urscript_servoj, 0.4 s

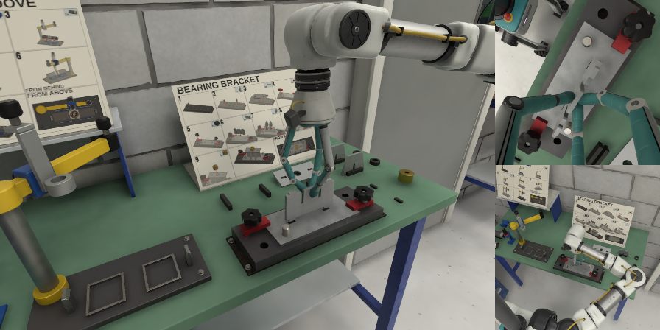R joints 92 37 -79 119 94 -99 84, 513 -76 916, -5 1 -100, 100 -3 -5, 1, tips 0 -10 200, 4 3 198, -5 3 198. Torso joints 280. Base. Camera 142 244 1225, 80 -39 -46, -47 -88 -6
servoj([1.6038, 0.6464, -1.3750, 2.0762, 1.6478, -1.7347, 1.4642])
rq_move(253)
set_thumb([0.000, -0.010, 0.200])
set_index([0.004, 0.003, 0.198])
set_middle([-0.005, 0.003, 0.198])
set_torso([0.280])
set_base([0.000, 0.000, 0.0000])

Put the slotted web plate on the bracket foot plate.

servoj([1.5903, 0.6482, -1.3809, 2.0738, 1.6338, -1.7250, 1.4570])
rq_move(231)
set_thumb([0.000, 0.012, 0.191])
set_index([-0.009, -0.013, 0.189])
set_middle([0.008, -0.013, 0.189])
set_base([0.000, 0.000, -0.0001])
